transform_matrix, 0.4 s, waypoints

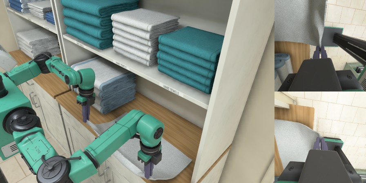R 336 -540 123, 0 0 -100, -100 -3 0, 4. L 338 -116 124, -16 -1 -99, -97 -17 16, 4. Camera -37 -865 810, 58 60 -55, 72 -69 0
right matrix: 0.035 -0.999 -0.002 0.336 -0.999 -0.035 0.001 -0.540 -0.001 0.002 -1.000 0.123; gripper: 0.004
left matrix: 0.173 -0.972 -0.157 0.338 -0.985 -0.174 -0.006 -0.116 -0.021 0.155 -0.988 0.124; gripper: 0.004

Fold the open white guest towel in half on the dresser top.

right matrix: 0.035 -0.999 -0.002 0.338 -0.999 -0.035 0.001 -0.540 -0.001 0.002 -1.000 0.122; gripper: 0.003
left matrix: 0.164 -0.972 -0.168 0.340 -0.986 -0.165 -0.010 -0.116 -0.018 0.167 -0.986 0.123
